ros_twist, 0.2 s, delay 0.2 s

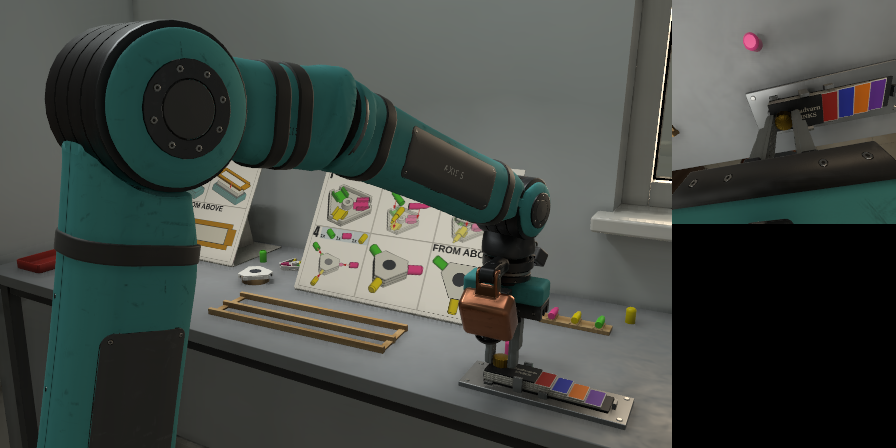R 691 22 44, 0 0 -100, 29 -96 0, 22. Camera -53 -457 455, 64 73 -24, 75 -66 0

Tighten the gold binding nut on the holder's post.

twist: {linear: {x: 0.001, y: 0.004, z: -0.002}, angular: {x: 0.01, y: 0.01, z: 2.10}}
gripper: {position: 0.033}
